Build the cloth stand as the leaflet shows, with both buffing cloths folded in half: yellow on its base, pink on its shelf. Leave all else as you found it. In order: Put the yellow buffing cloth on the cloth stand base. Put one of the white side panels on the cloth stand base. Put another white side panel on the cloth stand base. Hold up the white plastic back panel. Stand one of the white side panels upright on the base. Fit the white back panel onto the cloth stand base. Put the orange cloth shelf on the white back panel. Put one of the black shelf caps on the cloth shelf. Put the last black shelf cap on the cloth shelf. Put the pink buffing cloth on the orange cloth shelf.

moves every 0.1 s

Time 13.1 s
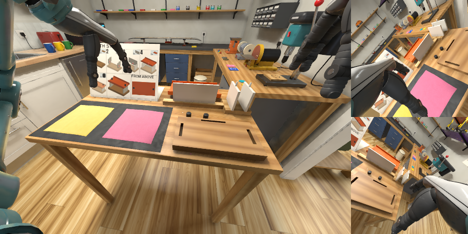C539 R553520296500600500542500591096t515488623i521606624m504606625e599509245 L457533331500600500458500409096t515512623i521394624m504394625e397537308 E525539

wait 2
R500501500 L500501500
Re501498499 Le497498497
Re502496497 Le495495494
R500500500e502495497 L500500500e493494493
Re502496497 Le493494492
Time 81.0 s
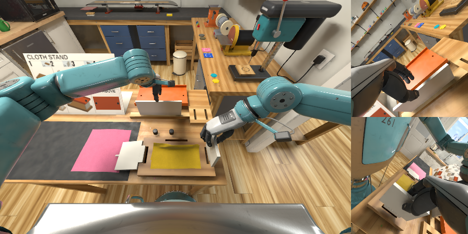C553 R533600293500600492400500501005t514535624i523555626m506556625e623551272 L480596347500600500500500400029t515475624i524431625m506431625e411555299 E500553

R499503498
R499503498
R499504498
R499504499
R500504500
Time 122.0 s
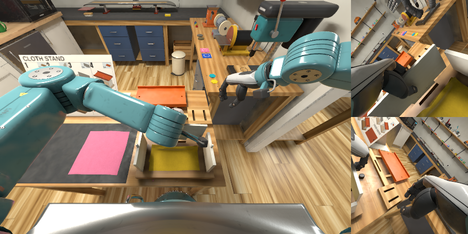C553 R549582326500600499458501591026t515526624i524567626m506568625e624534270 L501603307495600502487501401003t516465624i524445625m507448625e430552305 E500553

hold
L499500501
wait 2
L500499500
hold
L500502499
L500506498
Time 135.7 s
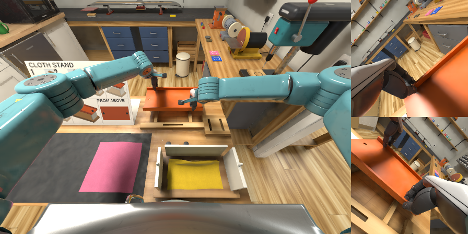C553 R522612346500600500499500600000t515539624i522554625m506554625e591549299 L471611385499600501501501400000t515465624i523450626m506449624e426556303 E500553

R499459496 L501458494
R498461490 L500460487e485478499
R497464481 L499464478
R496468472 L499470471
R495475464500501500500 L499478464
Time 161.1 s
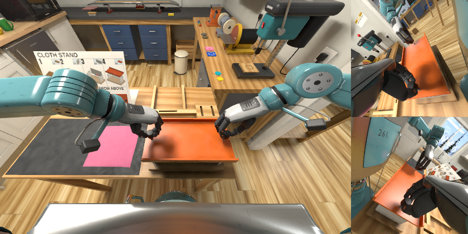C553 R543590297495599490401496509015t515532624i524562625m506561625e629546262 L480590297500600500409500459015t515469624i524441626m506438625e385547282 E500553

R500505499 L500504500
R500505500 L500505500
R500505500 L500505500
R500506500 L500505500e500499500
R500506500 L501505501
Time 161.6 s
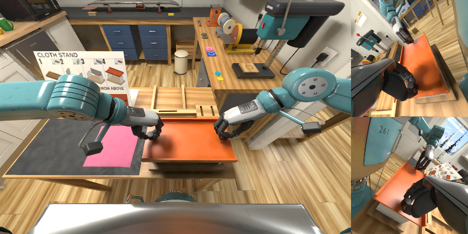C553 R543593296495599490401496509015t514532624i524562625m506561625e629547262 L480593296500600500409500459015t515469624i524441626m506438625e385548281 E500553

R500506499 L501505501
R500506499t503515495 L500505500
R500506499 L499506500
R500506500 L499506500
R500505499 L500504500
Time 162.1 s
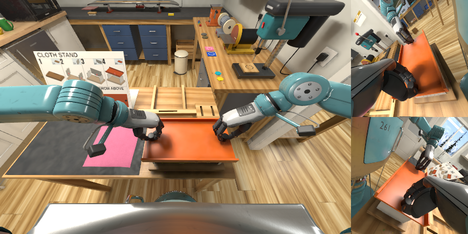C553 R543596297495599490401496509014t514532624i524562625m506561625e629548262 L480595297500600500409500459014t515469624i524441625m506438625e385549281 E500553

R500504499
hold
hold
R500500500500500500500 L500500500500500500500
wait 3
R500500500 L500500500
Ri498492498
hold
hold
Rt502510497i499494498m500495498 Lt502487497i499506498m500505498
Rt501503499i500498499m500498499 Lt501496499i500502499m500502499
Rt500499500i500501500m500501500 Lt500501500i500499500m500499500
Rt500499500i500502500m500502500 Lt500501500i500499500m500499500
Rt500499500i500502500m500502500 Lt500502500i499498500m500498500
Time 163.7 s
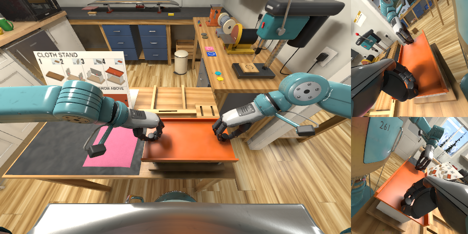C553 R543596297494599490401495509018t514530624i524564625m506562625e629548262 L480595297500600500409500459018t514472624i524439626m506437625e385549281 E500553

Rt500498500i500503500m500503500 Lt500502500i500498500m500497500
Rt500493500i500507500m500508500 Lt500506500i500491500m500493500
Rt501492500i500507500m500510500 Lt501507500i500489500m500492500
Rt501494500m501507500 Lt501505500i500491500
hold
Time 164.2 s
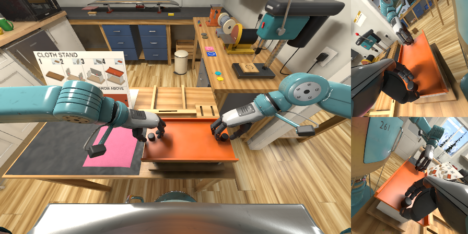C553 R543596297495599490401495509034t515522624i524571625m506572625e629548262 L480595297500600500409500459035t515478624i524428626m506428625e385549281 E500553

Li500499500
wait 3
R500499500 L500498500
R500493499 L500492500
R500486499 L499485500500499501500
R500480499 L499480500
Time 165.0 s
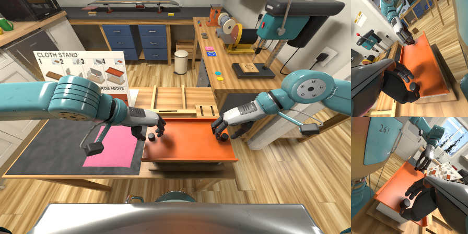C553 R543593296495599490401495509035t515522624i524571625m506572625e629547261 L480592297500600500409500458036t515479624i524428626m506428625e385547282 E500553

R499478499499500499500 L500478500500500500500
R500483500 L500483500
R500489501 L500489500
hold
hold
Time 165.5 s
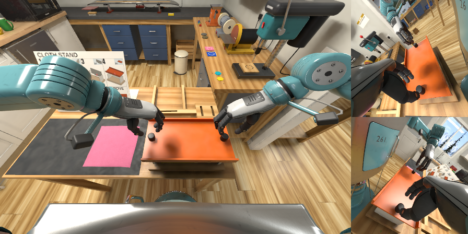C553 R543585296495599489401496509035t515522624i524571625m506572625e629545262 L480584296500600500409500458036t515479624i524428626m506428625e385543282 E500553

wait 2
Lt500504501i499494501m500505498
Lt500514502i497483502m499519485
Lt500525500i496473500m499525468
Lt500528498i493476498m500522456
Lt500521497i494483496m501511468
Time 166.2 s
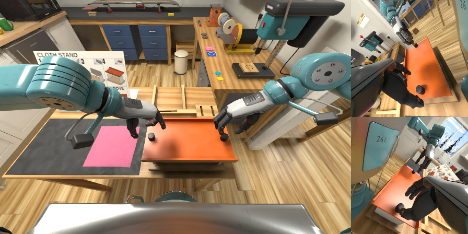C553 R543585296495599489401496509035t515522624i524571625m506572625e629545262 L480585296500600500409500458058t515501626i520403626m505454594e385543282 E500553

hold
Lm501501494
Lm500500496
hold
hold
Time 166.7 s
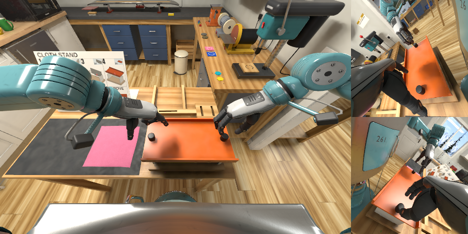C553 R543585296495599489401496509035t515522624i524571625m506572625e629545262 L480585296500600500409500458071t515512623i516395624m506457575e385543282 E500553

Rt500498501i499503501m500498499
Rt500490502i498513502m499487492
Rt500478502i495524501m499473473
Rt500472499i494525499m499474462
Rt500476497i494522496m501486463
Ri495512497m501498477
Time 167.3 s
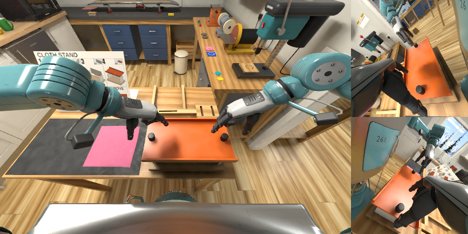C553 R543585296495599489401496509062t515495625i518600626m506544587e629545262 L480585297500600500409500458071t515512623i516395624m506457575e385543282 E500553

Rm501500488
Rm500499494
hold
hold
B497502500
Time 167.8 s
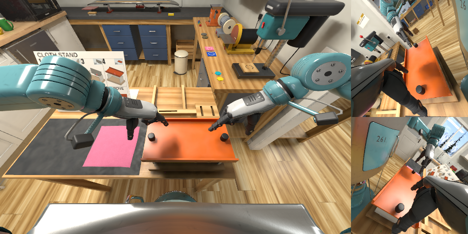C553 R543585296495599489401496509071t515488623i515605624m506543575e629545262 L480585297500600500409500458071t515512623i516395624m506457575e385543282 E500553

B490506500
B479512500
B468519499
B459524499
L499499499 B453528499
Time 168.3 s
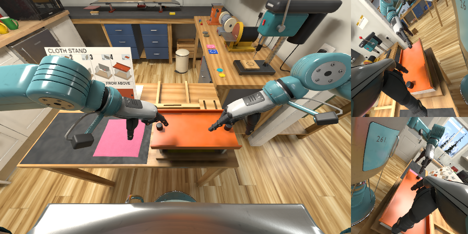C553 R543585296495599489401496509071t515488623i515605624m506543575e629545262 L479585296500600500409500458071t515512623i516395624m506457575e385543282 E500553

B449530500
B447531499
B448531499
B452529499
B458525500
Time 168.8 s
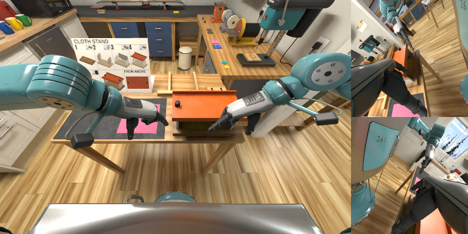C553 R543585296495599489401496509071t515488623i515605624m506543575e629545263 L480584297500600500409500458071t515512623i516395624m506457575e385543283 E500553

B466520500
B475514500
B486508499
hold
hold
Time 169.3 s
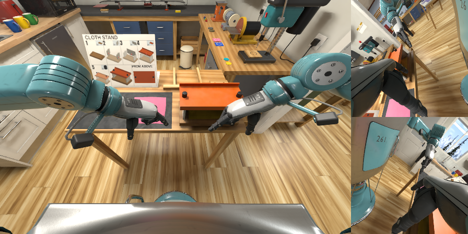C553 R543585297496599489401497509071t515488623i515605624m506543575e629545263 L480584297500600500409500458071t515512623i516395624m506457575e385543283 E500553

hold
hold
hold
hold
R500500500
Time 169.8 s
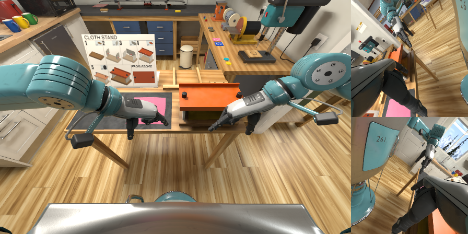C553 R543585296495599489401496509071t515488623i515605624m506543575e629545262 L480584297500600500409500458071t515512623i516395624m506457575e385543282 E500553

hold
hold
hold
hold
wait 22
R494500506500504500500t500501500i500499500 L496500506500497500500t500499500i499501500
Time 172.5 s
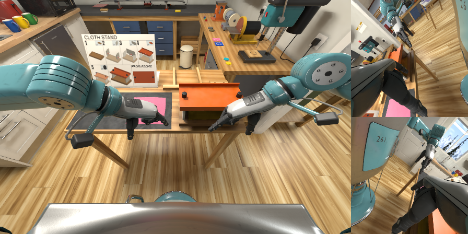C553 R543585297495599489401496510071t515488623i515605624m506543574e629545262 L479584297500600500409500458071t515512623i516395624m506457575e385543282 E500553

R487500513500508499500t500503501i500498501 L492501513500494500500t500496501i499503501
R480501522501513499500t500506502i500498501 L488502521500490500500
R475501527501516499500t500505501i500495501 L485502527500488500500t500496501i500505502
R473501528501518499500t500507501i500491502m500500499 L483502530500487500500t500496501
R472501528501519498500t500501500i500498500m500501500 L483502531500486500500t500496501i500506501
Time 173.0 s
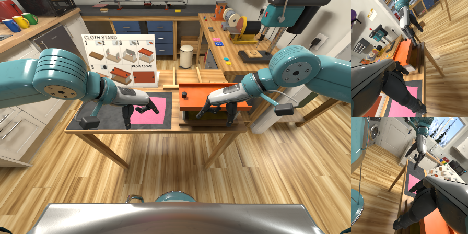C553 R533586308495599491406498533060t515495625i515597626m506543574e622545274 L473585308500600500418500442064t515507624i515399625m506457575e382544279 E500553

R472500529502519498500t500503500i500500499 L484502531500486500500i500502501
R473500530502519499500t500503499i500504498 L484502530501486500500t500493501i500506501m500500498
R473500530502519499500t500504500 L484501529501486500500t500497500i500502500m500500499
R472499530501519499500t500504500i500501498e471493526 L484501529501486501500t500497499i500502499
R471500530501519499500t500501500i500500499 L484501530500486501500t500499499i500500499m500500501
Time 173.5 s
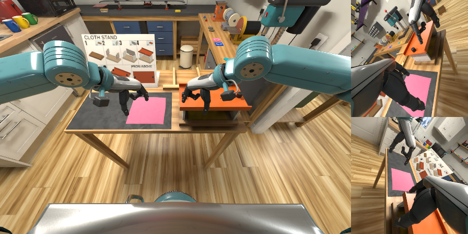C553 R516586325495600494425501566054t515500624i515594627m506544574e608543289 L463586326499600500438500421054t515501625i515406626m506457574e381545278 E500553

R470501531502519498500t500505500i500503499m500499499 L484501531500486500500t500497499i500503499e502497503
R470502531502519498500t500501500i500503499m500499500 L483501531501487500500t500495500i500504500
R471501531502519499500t500505500i500497499 L483500531501487500500t500494500i500504500
R472501531502519499500t500505500i500490499 L483501530500486500500t500494500i500505500
R472501530501519498500t500507500i500489500 L483501530500486500500t500495500i500505500
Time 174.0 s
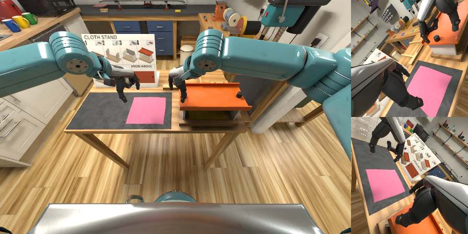C553 R501586342497600497452501588045t515506624i515589625m506543574e587542301 L454586343500600499461499408045t515494624i515412625m506457574e383544280 E500553

R472503530501519498500t500504500i500495500 L483501531501486500500t500495500i500505500
R471506530502519498500t500504500i500494500 L483503530501486500500t500495500i500505500
R472513530502519498500t500504500i500495500e451501506 L482512530501486501500t500496500i500505500
R473522529502518499500i500495500e450506503 L482523528500487501500t500496500i500505500
R479536521501513499500t500504500i500496500 L484537521500491500500t500496500i500505500
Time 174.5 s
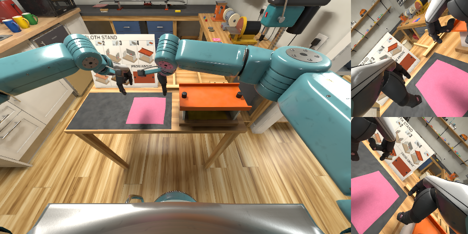C553 R486594358499600499484501599035t515511624i515581625m506543574e561542305 L445594359500600499484499401035t515488624i515419625m506457574e387546284 E500553

R485549511501507499500t500503500 L488548513501495500500
R490552505501503500500t500503500 L491551505i500503500e500519497
R494549501i500496500m500500499 L494550500t501492499i501508499m500500498e500517497
R497545500t501508499i501490499m500500497e492532494 L495546499t500499500i500502500m500499500
R498541500t500501500i500498500m500501500 L497542499i500498500
